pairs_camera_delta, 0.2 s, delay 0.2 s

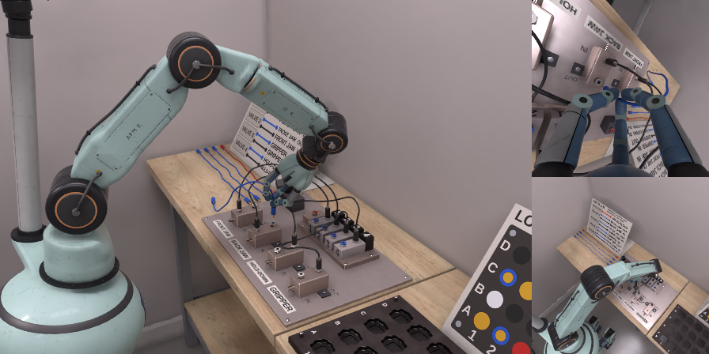R 18 54 1331, -51 61 61, -35 -79 50, 5, tips 0 -11 147, 8 5 147, -9 6 147. Camera 755, -2 -90 -44

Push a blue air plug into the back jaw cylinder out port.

position x=+0 y=+2 z=-2 rotation rx=-0.9 ry=+1.3 rz=+2.7 grip=-1 thumb thumb_x=+0 thumb_y=+2 thumb_z=+0 index index_x=+0 index_y=+0 index_z=+0 middle middle_x=+0 middle_y=-1 middle_z=+0
